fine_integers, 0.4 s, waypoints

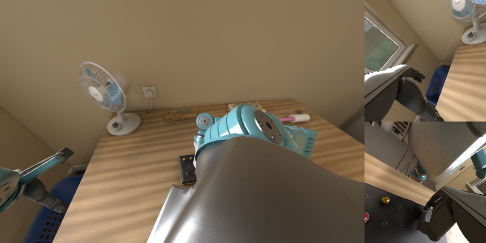R 146 -334 50, -1 6 -100, -11 99 6, 1, tips 18 35 106, 18 57 108, 7 45 63. L 471 -43 225, 0 0 -100, -100 0 0, 96, tips 15 12 123, 21 -106 124, 4 -106 125. Base. Head -68 42. Camera 123 -78 561, 28 -69 -67, -93 -38 0
14634,-33369,4965,1654,-31279,-983,88,1825,3525,10621,1840,5715,10796,669,4510,6272,47081,-4261,22532,22218,-22189,-34,9600,1516,1196,12311,2121,-10564,12425,409,-10618,12530,0,0,0,-11825,7298

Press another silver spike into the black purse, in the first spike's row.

14637,-33367,5267,1656,-31286,-992,22,1843,3521,10637,1840,5696,10810,670,4513,6262,47072,-4262,22529,22203,-22184,-62,9600,1516,1196,12311,2121,-10564,12425,409,-10618,12530,3,31,-2,-11802,7309
